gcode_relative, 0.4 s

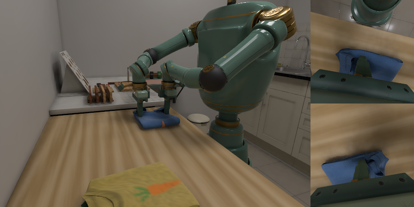R 478 -71 30, -2 0 -100, -7 -100 0, 0. L 343 -60 29, 3 0 -100, 8 100 0, 0. Base. Camera 762 766 347, -38 -88 -29, -92 39 2

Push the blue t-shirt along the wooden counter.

T1 G91 G1 X-1.6 Y-12.7 Z1.0 A0.0 B0.0 C0.0 S0.3
T2 G91 G1 X-1.2 Y-13.1 Z0.7 A0.0 B0.0 C0.0 S0.3
